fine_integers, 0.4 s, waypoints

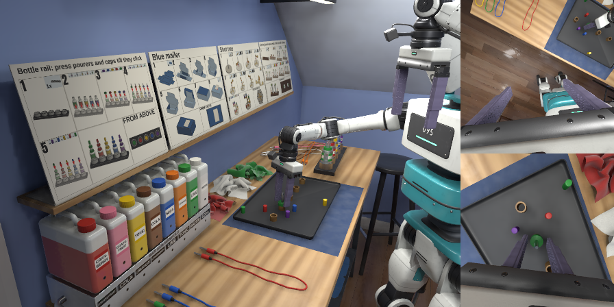R 544 -200 922, 8 4 -100, 38 -92 0, 46. L 331 173 1337, 0 0 -100, 0 -100 0, 128. Base. Camera 886 967 1548, -11 -93 -34, -99 12 0
54424,-20031,92196,-30595,-6096,-1317,4630,33057,17263,133745,31403,18,1,12800,0,0,0

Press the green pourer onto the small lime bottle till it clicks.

54457,-19927,91300,-30588,-6115,-1344,4630,33057,17270,133745,31403,17,1,12800,-26,-6,-4
